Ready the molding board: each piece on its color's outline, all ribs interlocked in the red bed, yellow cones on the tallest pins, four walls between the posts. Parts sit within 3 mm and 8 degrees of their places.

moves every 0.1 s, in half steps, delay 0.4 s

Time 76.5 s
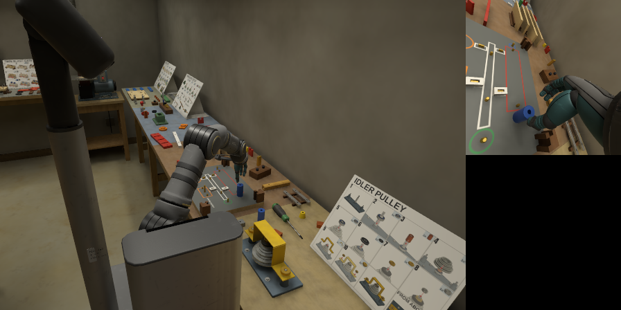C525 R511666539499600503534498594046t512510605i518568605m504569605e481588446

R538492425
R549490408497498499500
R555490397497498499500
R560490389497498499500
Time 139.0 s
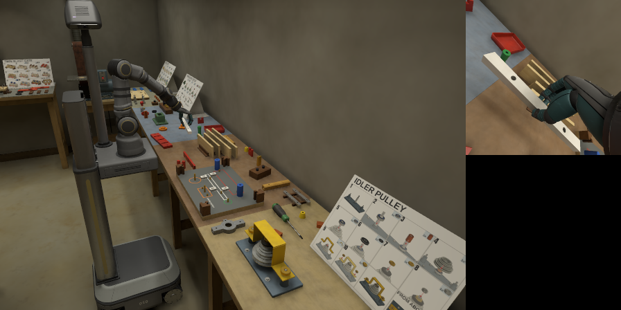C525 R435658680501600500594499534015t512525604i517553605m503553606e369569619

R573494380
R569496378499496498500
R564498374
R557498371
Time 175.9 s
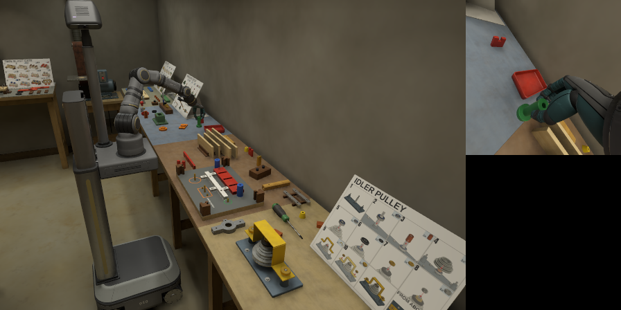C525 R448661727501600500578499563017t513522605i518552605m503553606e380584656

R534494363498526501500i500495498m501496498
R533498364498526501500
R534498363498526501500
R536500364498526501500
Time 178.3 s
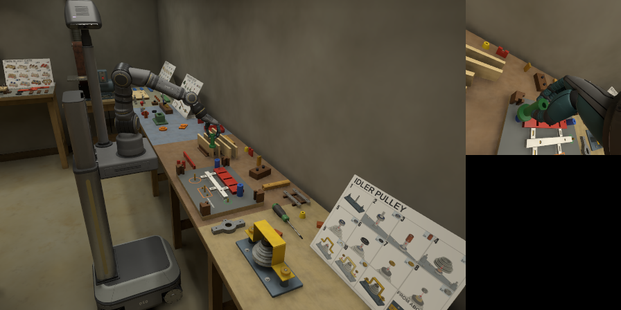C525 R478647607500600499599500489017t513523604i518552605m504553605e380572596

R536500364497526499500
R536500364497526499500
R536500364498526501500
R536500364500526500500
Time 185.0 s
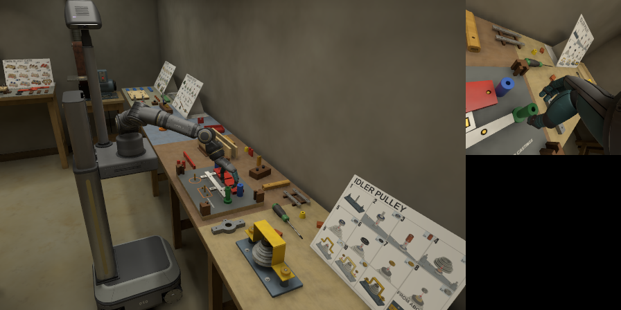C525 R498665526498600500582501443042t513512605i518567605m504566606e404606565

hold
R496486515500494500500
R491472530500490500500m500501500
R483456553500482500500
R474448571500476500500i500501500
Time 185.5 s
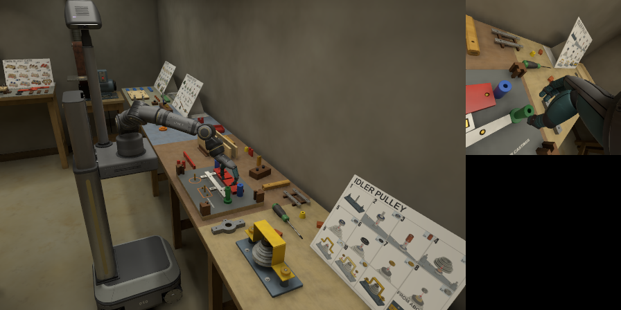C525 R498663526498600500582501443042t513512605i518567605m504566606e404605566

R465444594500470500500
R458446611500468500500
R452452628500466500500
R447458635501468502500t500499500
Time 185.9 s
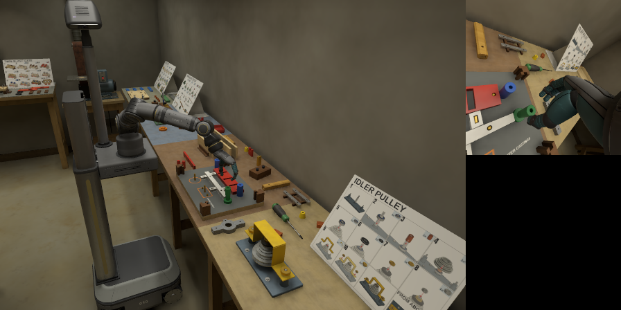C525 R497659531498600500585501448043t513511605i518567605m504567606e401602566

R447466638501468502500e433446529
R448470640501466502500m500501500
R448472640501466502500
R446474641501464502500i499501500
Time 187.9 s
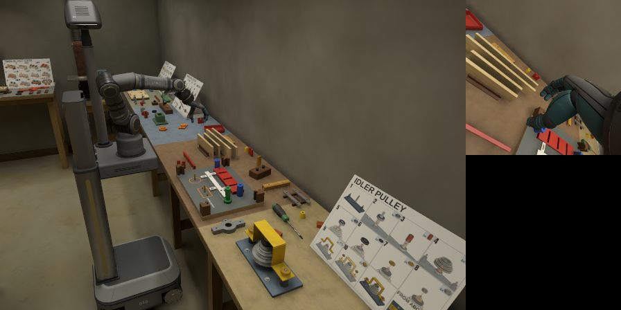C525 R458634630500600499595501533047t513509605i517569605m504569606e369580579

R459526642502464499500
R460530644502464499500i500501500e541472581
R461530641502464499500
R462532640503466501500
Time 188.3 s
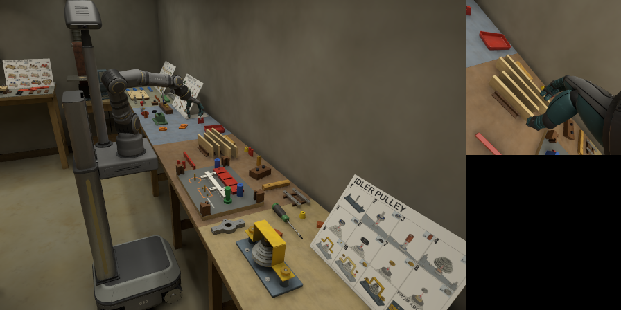C525 R449635655500600499585501552048t513509605i517570605m504570606e374577584

R465530633501468502500
R466530627501468502500t500499500m500501500
R470522612502472499500
R476516599502476496500e436500636
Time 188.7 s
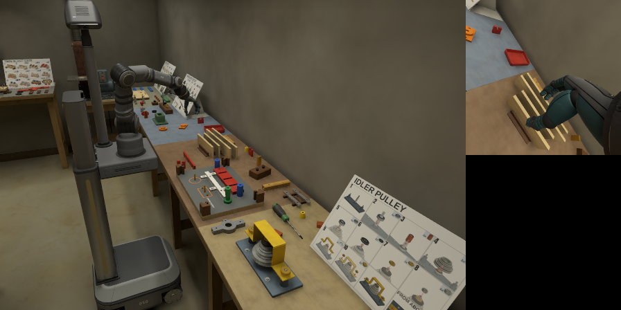C525 R443639677500600499574501568049t513508605i517570605m504570606e380572596

R481508586504480495500
R485512581505482497500i500501500
R480520591503478501500
R474526610503472501500
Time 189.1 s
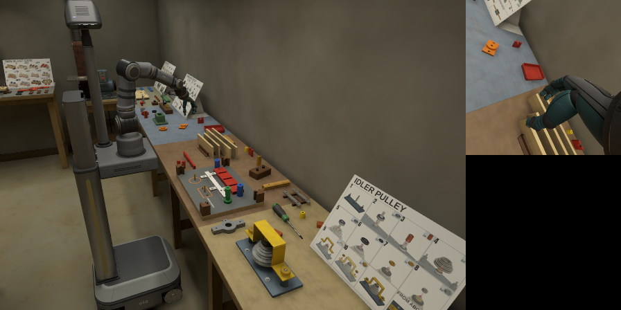C525 R437645697498600498561503579050t513508605i517571605m504571606e381569615

R464530629503468501500e495544605
R461532638503466501500t500499500m500501500
R459534642503466501500
R461534641503464501500i500501500
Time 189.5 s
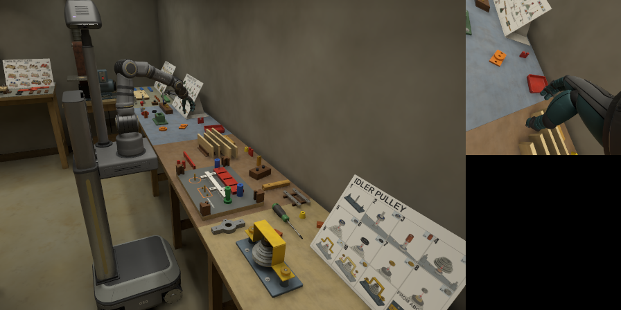C525 R434646708501600499554500584051t513508605i517571605m504571606e372571632

R463540637503464501500
R463546630503466501500
R466550613503470501500
R469554596502478499500
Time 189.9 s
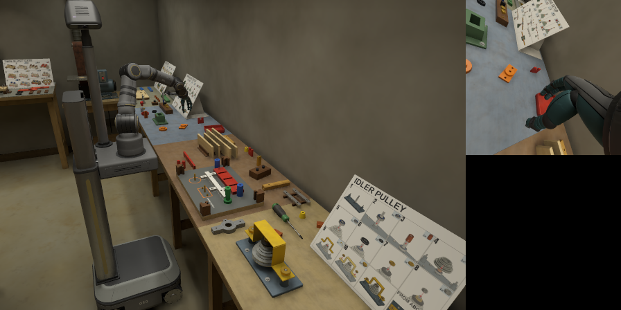C525 R428651732501600499536500593052t513507605i517571605m504572605e372578649

R472556582502486499500
R474558571
R476564565
R478568556
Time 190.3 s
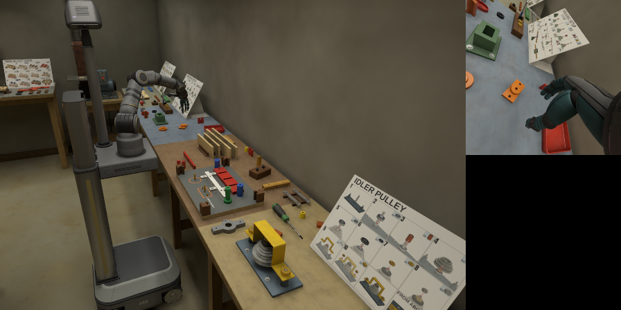C525 R422659752500600500519500598053t513507605i517572605m504572605e376590662

R479570551
R482570544
R485560535
R490546524
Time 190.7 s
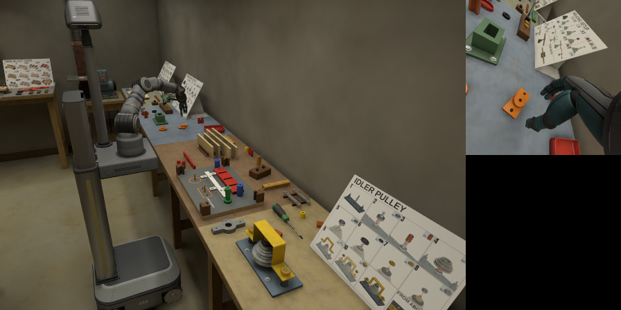C525 R418668763501600500515500599053t513507605i517572605m504572605e378601671

R493528515501500502500
R497514507
hold
hold
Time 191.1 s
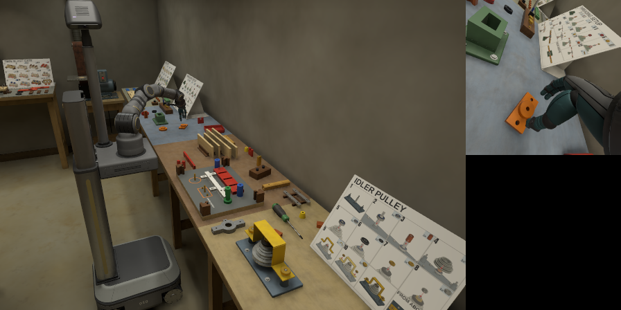C525 R415679770501600500515500599053t513507605i517572605m504572605e379612676

hold
hold
hold
hold
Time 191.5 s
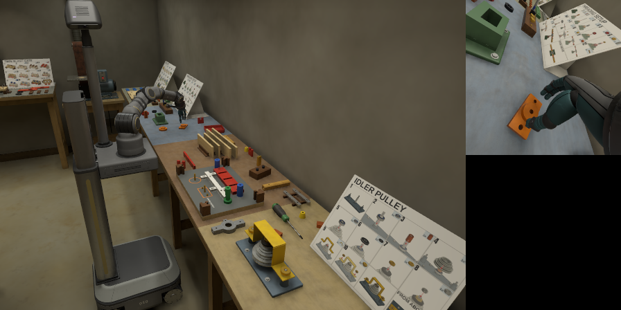C525 R414682771500600500515500599053t513507605i517572605m504572605e380616677

R503496498
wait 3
R503508498
R505516497
R507526495e498516504
R508528497
R505528497
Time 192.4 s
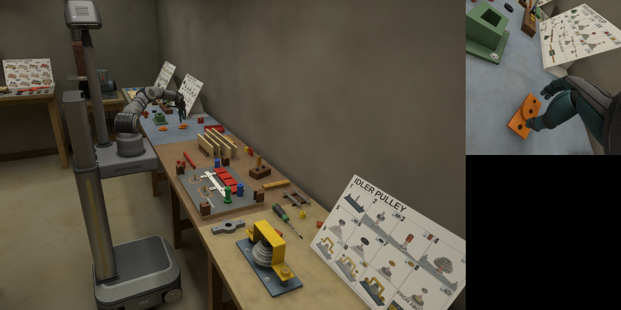C525 R415681771500600500515500599053t513507605i517572605m504572605e380615677

R502524499
R502522499
R502520499
R502514499
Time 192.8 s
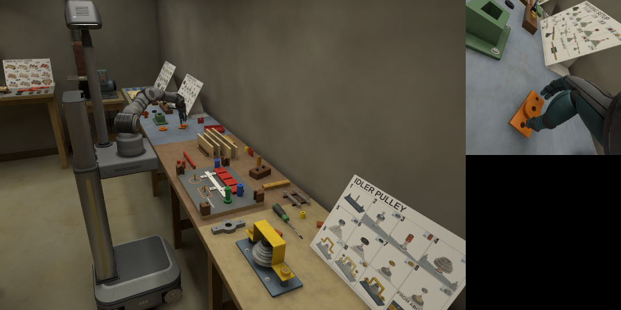C525 R415685771500600500515500599053t513507605i517572605m504572605e380617677

hold
hold
Rt500501500i500497500m500497500
Rt500503500i500495500m500495500
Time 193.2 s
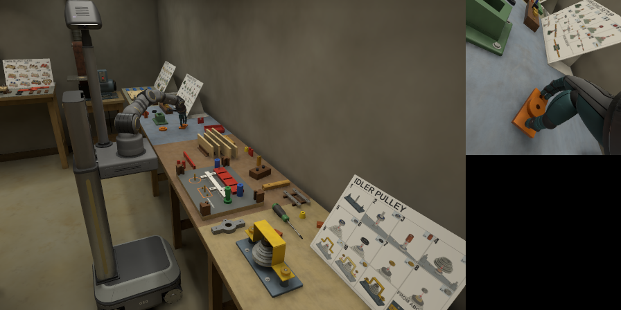C525 R416689771500600500515500599053t513507605i517572605m504572605e381619678

Ri500495500
Rt500503500i500495500m500495500
Rt500503500i500495500m500495500
Rt500503500i500495500m500495500
Rt500503500i500495500m500494500
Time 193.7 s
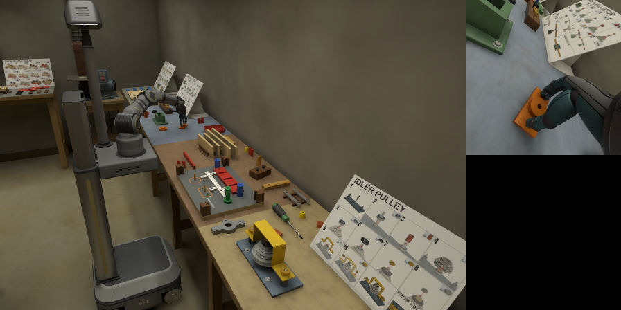C525 R416690771500600500515500599050t513507605i517570605m504570606e381620678

Rt500504500i500495500m500494500
Rt499504500i500495500m500494500
Rt499505500i500495500m500494500
Rt500503499i500499500m500499499
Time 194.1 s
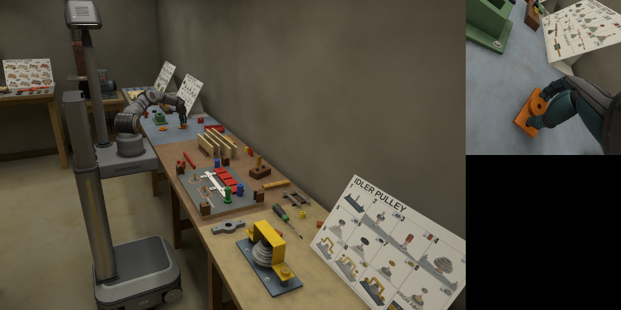C525 R416690771500600500515500599040t513511605i517564605m504564606e381620678

Rt501508499i500497499m500499499
Rt501512498i500495499m500498499
Rm500497499
Ri500493498m500495498
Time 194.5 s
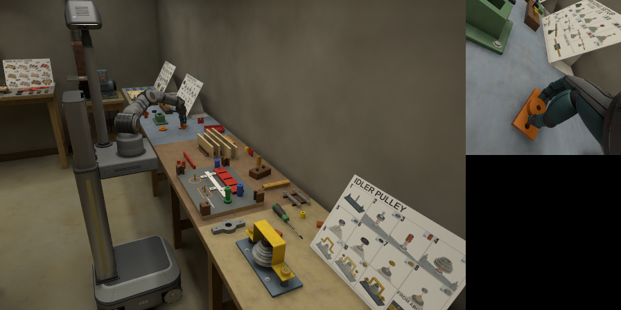C525 R416690771500600500515500599034t513513605i517560605m504559606e381620678

hold
hold
R502486496t501511498m500495499
R502470496
R504444495
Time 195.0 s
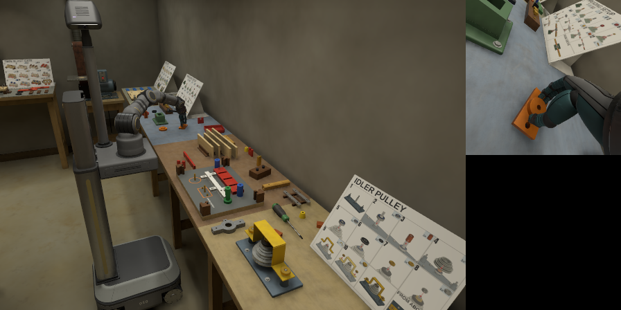C525 R416690771500600500515500599032t513515605i518560605m504559605e381620678

R504424495
R508400487
R511384478500502500500
R523386455500510500500
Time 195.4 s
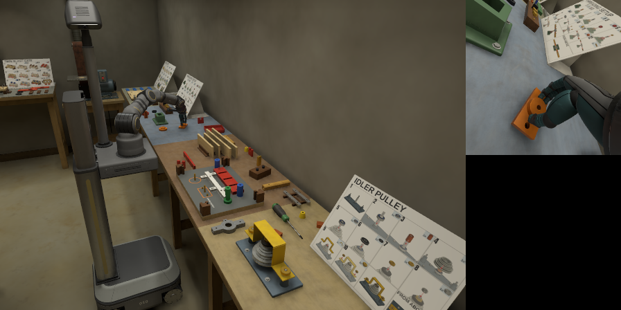C525 R416687771500600500515500599032t513514605i518559605m503558605e381619678

R534402433500520500500
R548432407500532500500e461408454
R557460388500540500500
R565482376498546501500
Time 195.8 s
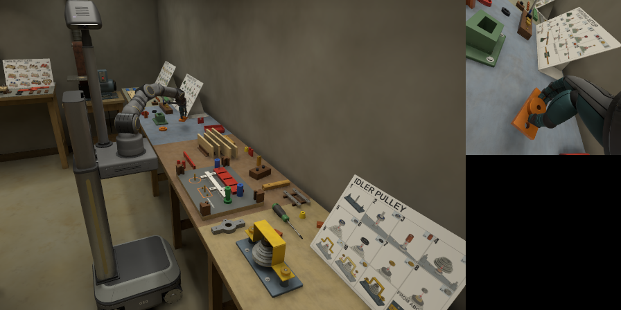C525 R417673769501600500515500599032t513514605i518559605m503558605e380612675

R569492368498548501500
R572496364498548501500
R572496361499548498500
R572496361499548498500e481458455
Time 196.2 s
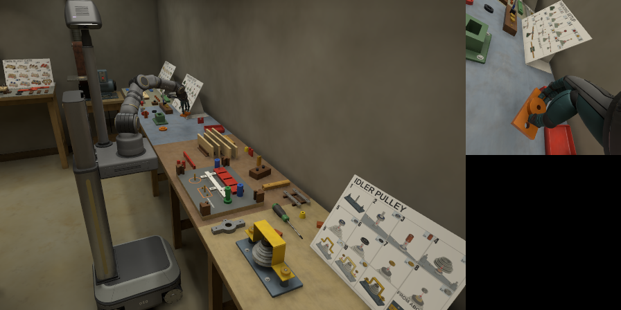C525 R422662758501600501528499596032t513514605i518559605m503558605e375597669

R572498361497548499500
R572500364498550501500
R573500363498550501500
R572500361500550500500
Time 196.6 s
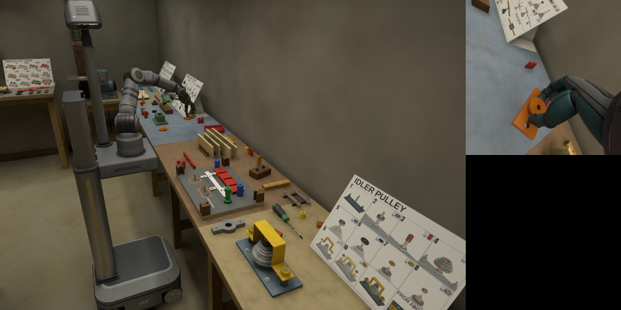C525 R434661735501600501554499584032t513514604i518559605m503558605e372587660

R570498362500548500500e493484478
R569498360499548498500
R568496362497548499500
R565494361497548499500
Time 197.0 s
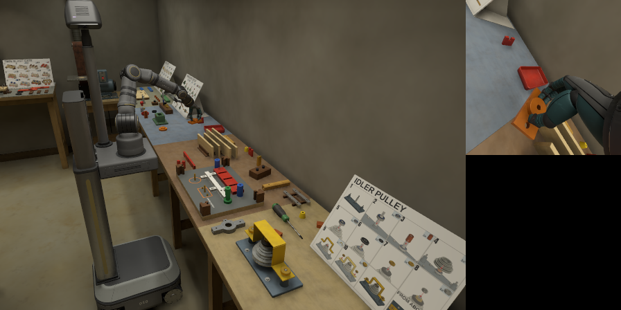C525 R445661714501600500574499567032t513514604i518559605m503558605e370582654

R562494361498548501500
R559496360500548500500
R555498358500548500500
R550498357499548498500
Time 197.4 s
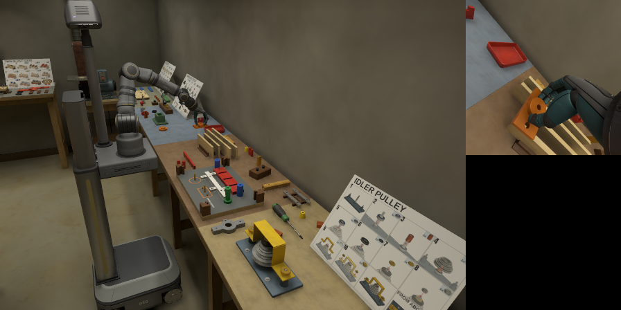C525 R456661693501600500589499546032t513514604i518559605m503558605e370579650

R545498357499548498500e512510514
R540498356498550501500
R535498357498548501500
R530498353498548501500
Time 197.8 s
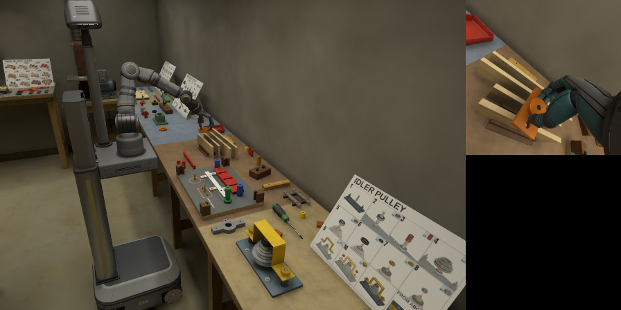C525 R463660674500600500597500525032t513514604i518559605m503558605e371578649

R528498353499548498500
R520500353499548498500
R516500353499548498500
R510500352500548500500
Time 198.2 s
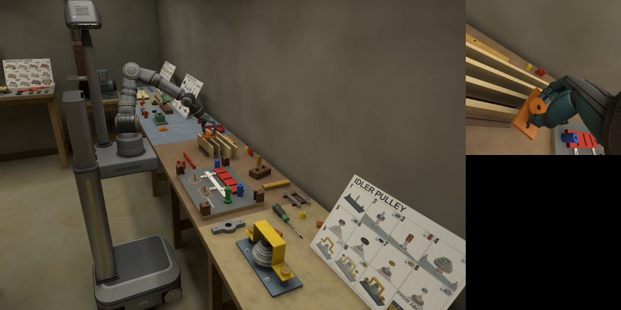C525 R470660649500600500600500496032t513514604i518559605m503558605e373580651

R507496350500548500500
R503496348500548500500
R500496347498548501500
R500496347498548501500
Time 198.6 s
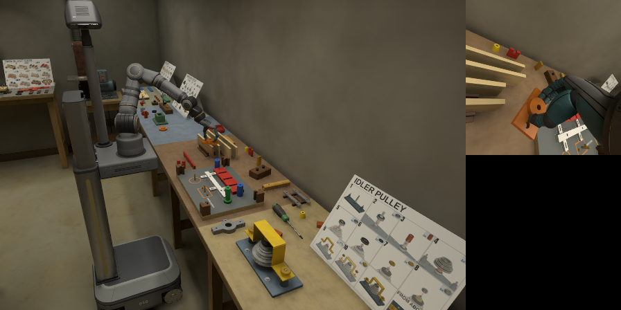C525 R474660627501600500596499471031t513514604i518559605m503558605e379580651

R498498349498548501500e574522491
R497498347499548498500
R495498348499548498500
R494496349499548498500
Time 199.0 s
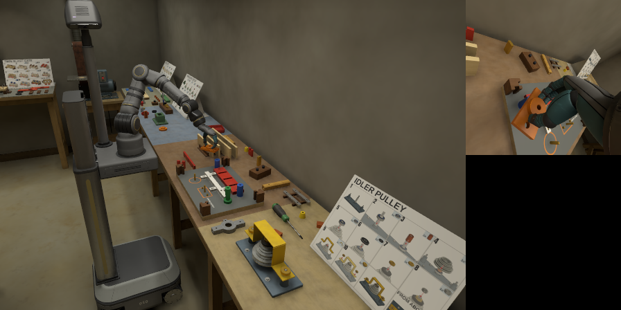C525 R474659603500600500585500447031t513514604i518559605m503558605e387581650

R495496351498548501500
R493500359498546501500
R494508371498542501500
R495516394499536498500
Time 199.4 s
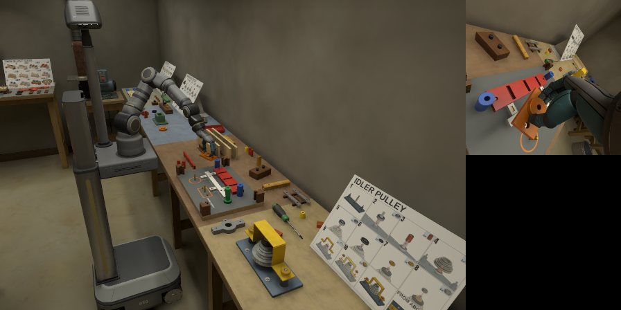C525 R474659580500600500569500427031t513514604i518559605m503558605e398584647

R498524416499528498500
R499534438499518498500e543532468
R498542451
R498548462
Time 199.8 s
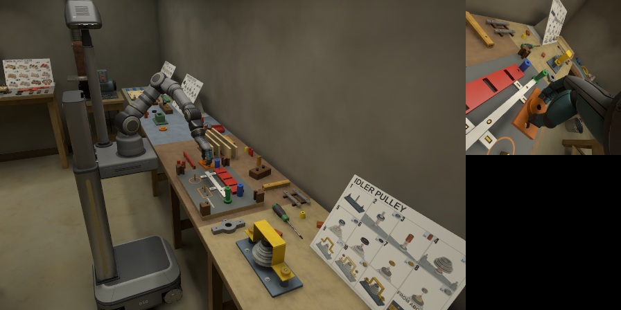C525 R473659559499600499549500413031t513514604i518559605m503558605e411590641

R499550470
R499546477
R500540486500500500500
R499526491
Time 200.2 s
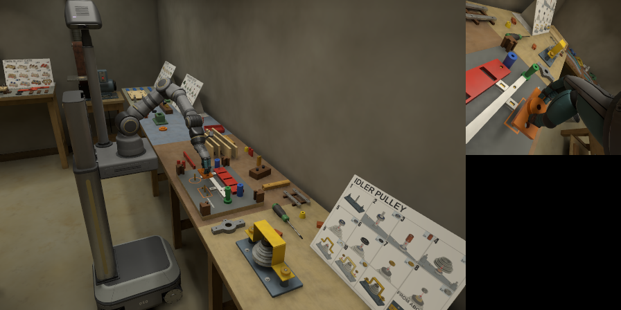C525 R472664548500600499540499408031t513514604i518559605m503558605e419595635

R501514497
hold
hold
hold
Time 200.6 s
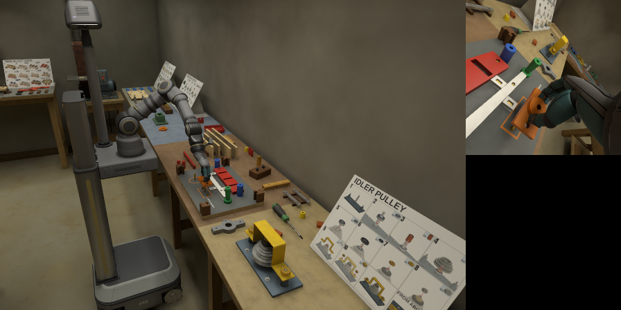C525 R472672545500600499540499408031t513514604i518559605m503558605e422596631

Rt499511498i499494499
hold
hold
hold
R498500501
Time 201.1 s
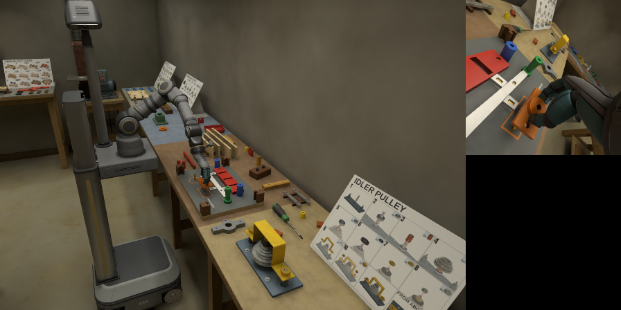C525 R472673544500600499540499408031t513514604i518559605m503558605e423597630

hold
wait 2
R503506501498502501500
R503512501498504504500t501511499
R503516501
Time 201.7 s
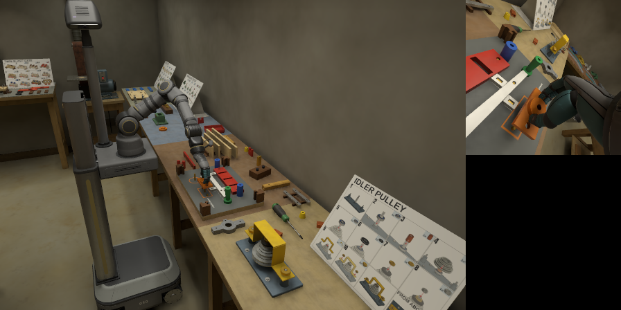C525 R472673545500600499540499408031t512515604i517559605m503558605e423597630

R503518501
R503520501
R500520500
R500522500
R500522500
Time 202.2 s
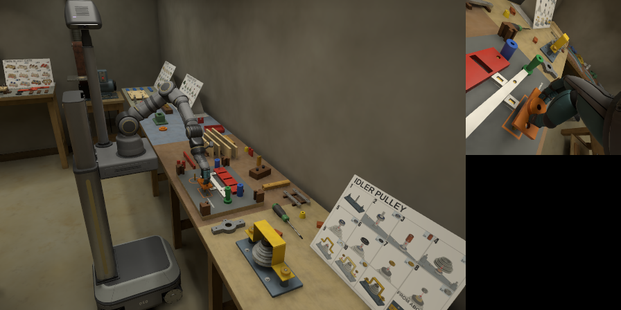C525 R472674545499600499539499408031t512515605i517559605m503558605e424599631

R500522500
R500522500
R500520500
R501522502
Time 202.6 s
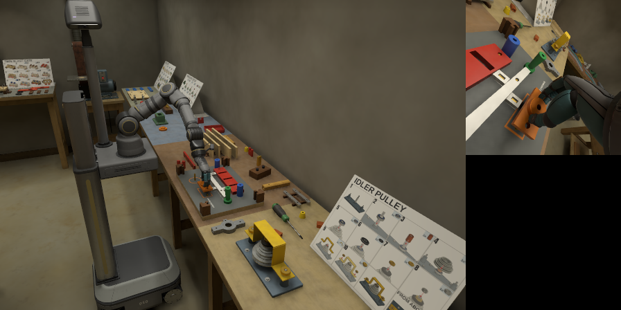C525 R472677545498600498538499408031t513515605i517559605m503558605e425600631

R500520500
R500518500
R500512500
hold
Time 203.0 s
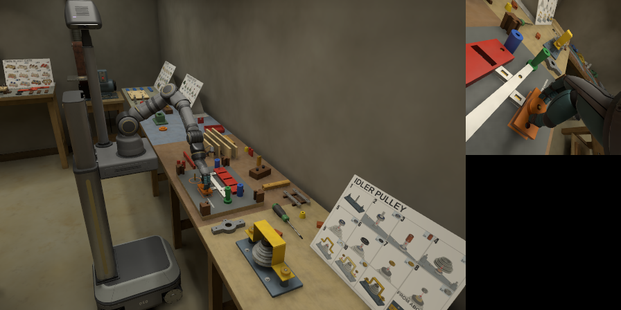C525 R472681545498600498538499408031t513515605i517559605m503558605e426601630

hold
hold
Rt501505499i500497499m500498499
Rt500501500i500500501m500499500
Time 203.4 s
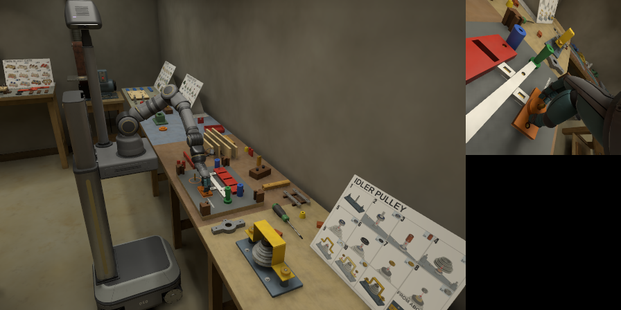C525 R472684545498600498538499408031t513515605i517559605m503558605e426602629

Rt500499500i500501500m500501500
Rt500498500i500502500m500502500
Rt500498500i500502500m500503500
Rt500497500i500503500m500503500
Rt500492500i500508500m500510500
Rt500491500i500509500m500510500
Rt500492499
Rt500498500
R501496502t500503500
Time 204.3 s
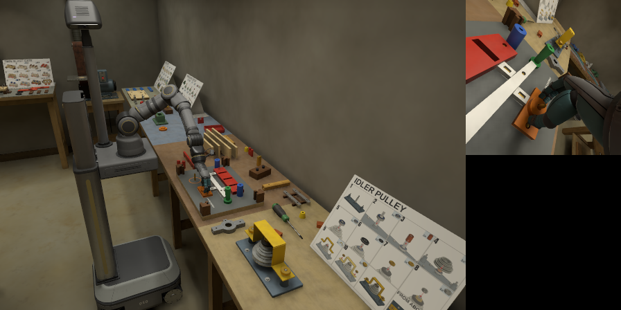C525 R472684545498600498538499408036t513512605i517562605m503561605e426602629

R501486502
R501470502
R502454499
R502446499i501500500
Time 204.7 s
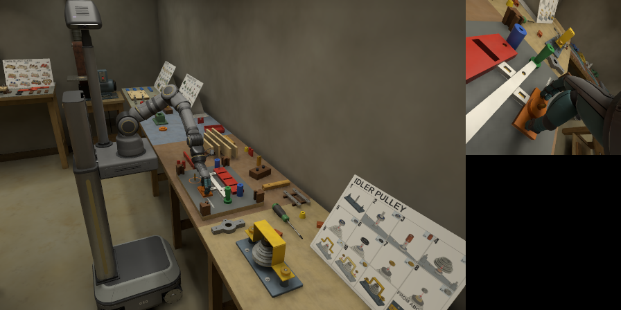C525 R472684545498600498538499408054t512504604i517570605m503571605e426602629

R502444499
R500456500
R501472502
hold
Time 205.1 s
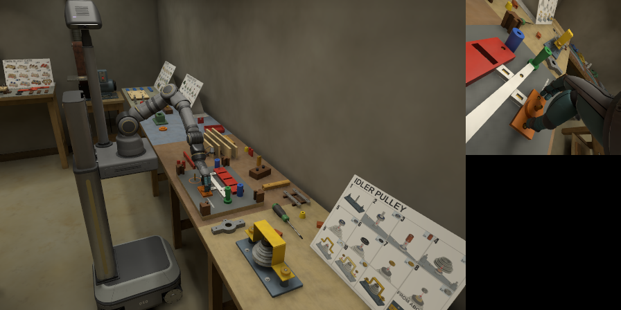C525 R472681545498600498538499408051t512507605i517571605m503571605e426601630

hold
hold
hold
R499482506500496500500i500501500e494494509
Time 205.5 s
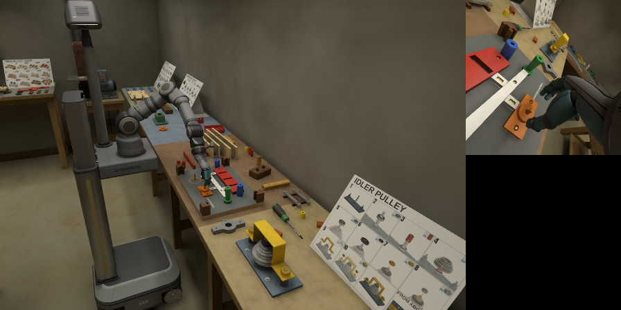C525 R473674545498600498538499408051t513507605i518571605m503571605e424598631

R499464516500488500500m500501500
R498444533500480500500
R498436554500472500500t500499500i500501500
R499444583500464500500
R499458612500460500500i500501500m500501500
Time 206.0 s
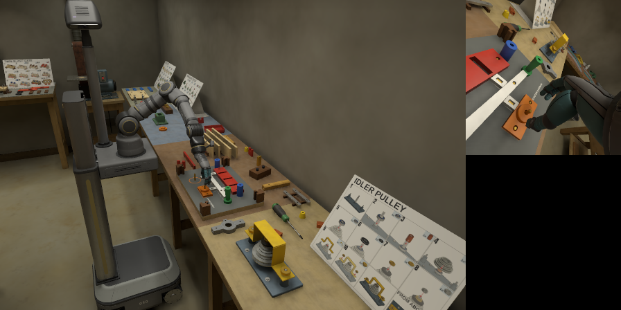C525 R473673545498600498538499408051t513507605i518571605m503571605e423598631

R501478635501458502500t500499500
R501490647501458502500t500499500i500501500m500502500
R500498653501458502500
R500500653501458502500t500498500i500502500e416480548
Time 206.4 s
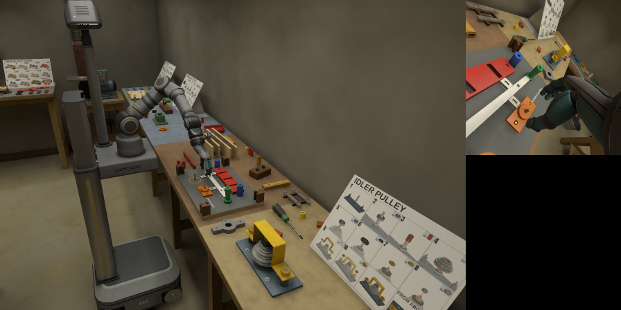C525 R472665550499600498548499412052t513507605i518572605m503572605e416591635

R500502653501458502500
R502502651501458502500m500501500
R501502650501458502500
R498502649501458502500t500499500i500501500m500501500
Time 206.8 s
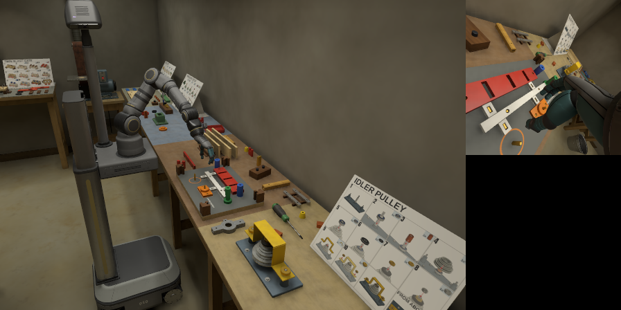C525 R472661573499600497568498427054t512506605i518573605m503573605e402584642

R495500649501458502500
R490500648503458501500t500498500m500501500
R485500648503458501500
R480500647503456501500i499501500m500502500
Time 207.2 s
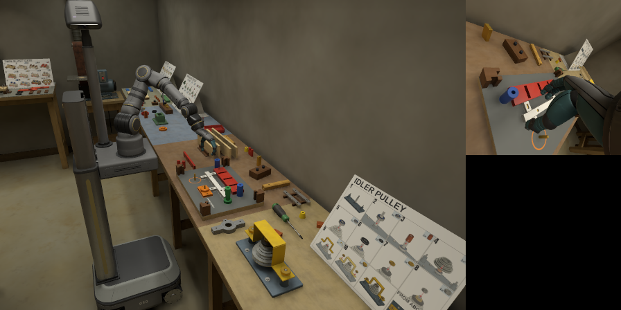C525 R472661594499600497581499442057t512505605i518574605m503574605e390582649

R473502649501456502500
R466504649501456502500t500499500i500502500
R458504648501456502500
R451504645503456501500t500498500m500501500e444498497
